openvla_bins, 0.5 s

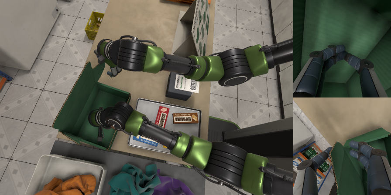R -160 -125 618, -32 17 93, 69 72 10, 35, tips 0 -28 145, 12 25 147, -12 25 147. L -205 110 705, -22 25 94, -98 -9 -20, 0, tips 0 -1 141, 12 -2 143, -12 -1 145. Base. Camera 727, 5 -34 -94

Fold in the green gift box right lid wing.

140 143 128 91 131 171 66 128 128 128 128 128 128 128 128 128 128 128 128 128 128 128 0 128 128 128 128 128 128 128 128 128 128 128 128
